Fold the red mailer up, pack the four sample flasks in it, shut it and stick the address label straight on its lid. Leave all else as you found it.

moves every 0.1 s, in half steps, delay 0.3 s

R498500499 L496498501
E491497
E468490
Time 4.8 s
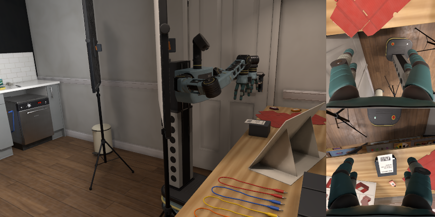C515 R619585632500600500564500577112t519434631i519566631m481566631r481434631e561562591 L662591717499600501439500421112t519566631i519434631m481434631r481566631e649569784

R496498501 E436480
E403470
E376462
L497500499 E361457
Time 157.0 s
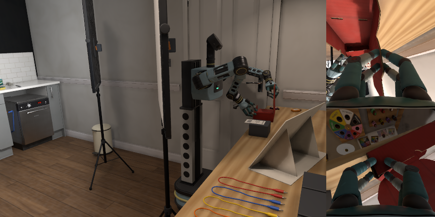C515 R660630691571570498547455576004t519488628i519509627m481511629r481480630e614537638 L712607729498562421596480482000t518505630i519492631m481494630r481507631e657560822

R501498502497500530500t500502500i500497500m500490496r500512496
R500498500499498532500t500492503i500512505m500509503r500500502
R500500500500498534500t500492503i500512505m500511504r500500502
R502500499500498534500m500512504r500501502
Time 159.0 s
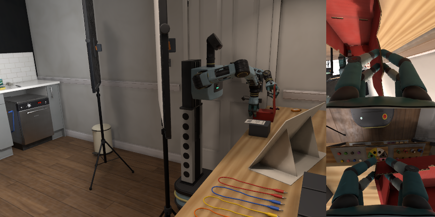C515 R660634692501600500558500582018t519484631i519518632m481517631r481483631e616543638 L712607729498562421596480483000t518505630i519492631m481494630r481507631e657559822

Rr500505499
Ri500499500
Rt500502500i500496499r500503499
Rt500504500i500494500m500499500r500501500
R495502497500502500500m500501500r500499500
R494502495500504500500t500504500i500495500r500501500
R494502495500506500500t500504500i500494500r500501500
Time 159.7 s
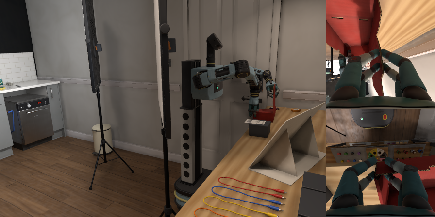C515 R660634692500600500558500582014t519485631i519515631m481516631r481483631e617543638 L712607729498562421596480483000t518505630i519492631m481494630r481507631e657559822

R494502495498506501500t500504500i500494500r500501500
R496502495498506501500t499504500i500495500e500496506
R497502497500506500500t499504500
R498504499t500501500i500498499r500502499
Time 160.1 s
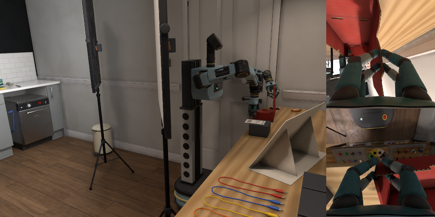C515 R660634691500600500560500580002t519490631i519508631m481517631r481482631e616543638 L712607729498562421596480483000t518505630i519492631m481494630r481507631e657559822

R498508499500504500500t500503498i500493496m500493497r500508497
R498512499t500507496i500486493m500486495r500515495
R498512499t500512494i500481489m500480492r500520492
Rm500483493
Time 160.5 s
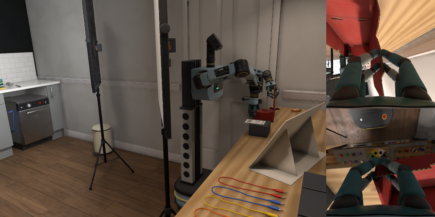C515 R660634691500600499562500579000t519492631i519506632m481518631r481482631e616543638 L712607729498562421597480483000t518505630i519492631m481494630r481507631e657560822

Ri500482489
R498504501i500482490
hold
hold
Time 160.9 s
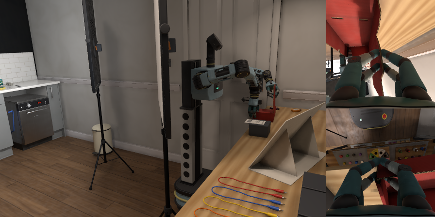C515 R659636691500600499563501578000t519493630i519504630m481509628r481488629e617543639 L712607729498562421596480483000t518505630i519492631m481494630r481507631e657559822

Lt500490495i500516493m500515493r500482490
Lt500498499i500504499m500504499r500495498
Lt500502500i500498500m500498500r500502500
Lt500503500i500496500m500496500r500503500
Lt500506500i500493500m500493500r500506500
Lt500519500i500483500m500480500r500519499
Lt500521499i500486500m500484500r500516499
Lt500514499m500489500r500511499
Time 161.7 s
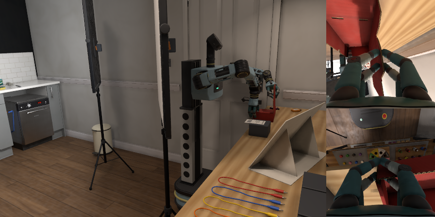C515 R659636691500600499563501578000t519493630i519504630m481509628r481488629e617543639 L712607729499562421596480483004t518509631i519489631m481491631r481510632e657559822

Lt500503500
Lt500498500r500501500
L500498500501500502500
Lt500498500
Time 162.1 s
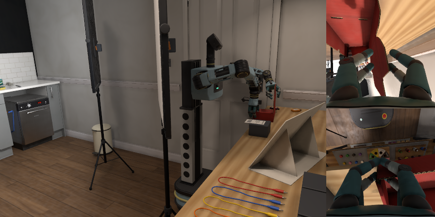C515 R659636691500600499563501578000t519493630i519504630m481509628r481488629e617543639 L712607729499562421596480483037t518528630i519475631m481475631r481525631e657559822

L500492506
L503472524501498502500
L507456544500496506500
L504456549501492510500
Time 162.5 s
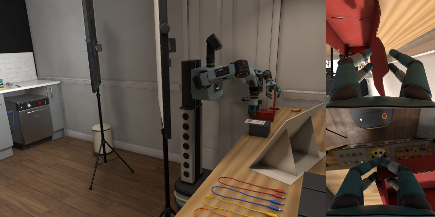C515 R659636691500600499563501578000t519493630i519504630m481509628r481488629e617543639 L712607729498562422597481483035t518526631i519474631m481475631r481526631e657560822

L499468544501490516500
L493482531503486524500
L488492522505482530500
L486498517504478534500
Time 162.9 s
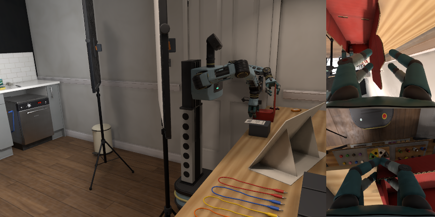C515 R659636691500600499563501578000t519493630i519504630m481509628r481488629e617543639 L713601735498562422598485486035t518525631i519474631m481475631r481526631e654556824

L485502513505476536500
L486502510505476538500
L488502508505476538500
L489502504506474540500
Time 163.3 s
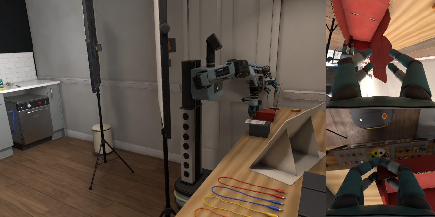C515 R659636691500600499563501578000t519493630i519504630m481509628r481488629e617543639 L712600740496563423600505498035t518525631i519474631m481475631r481526631e652552825

L486504496504474541500
L479506487504474541500
L472512475505474543500
L464516465507474542500
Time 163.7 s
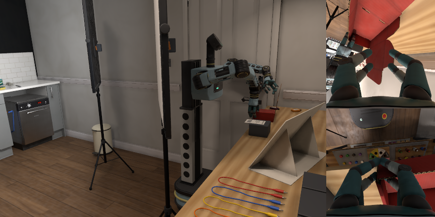C515 R659636691500600499563501578000t519493630i519504630m481509628r481488629e617543639 L710600741492565424595527514035t518525631i519474631m481475631r481526631e652551824

L457520457507472542500
L454520451506472540500
L451522448504474541500
L450522446504474541500
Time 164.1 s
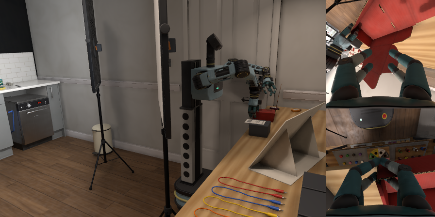C515 R659636691500600499563501578000t519493630i519504630m481509628r481488629e617543639 L706603737488565425585546527035t518525631i519474631m481475631r481526631e653552824

L451522444504474541500
L457524440505474538500
L461526434505476536500
L465528427504478534500
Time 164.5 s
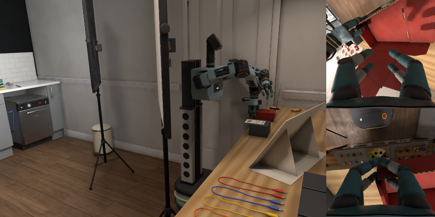C515 R659636691500600499563501578000t519493630i519504630m481509628r481488629e617543639 L698607728485564425566563541035t518525631i519474631m481475631r481526631e655553823

L470530421504478534500
L471530419504478532500
L474530422503480530500e532594461
L477528425502482527500
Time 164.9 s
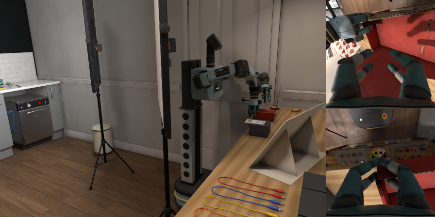C515 R659636691500600499563501578000t519493630i519504630m481509628r481488629e617543639 L691612715481563424542575551035t518525631i519474631m481474631r481526631e661565820

L482524434503484522500
L488516455
hold
L496502493501498502500
